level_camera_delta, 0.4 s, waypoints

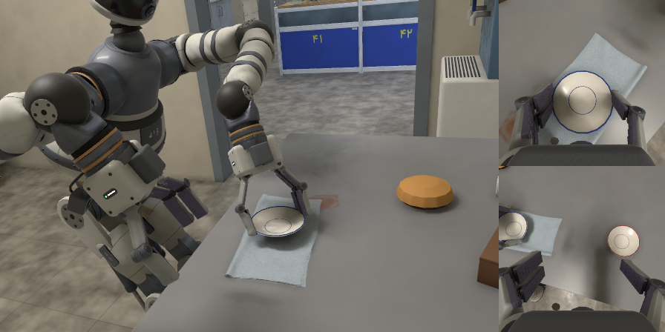R -120 315 460, 48 88 -4, -9 0 -100, 120. L 3 412 657, 24 86 -45, -92 5 -39, 92. Camera 446, -5 42 91, 99 12 0

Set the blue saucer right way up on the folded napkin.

R500500500 L500514500500500500498
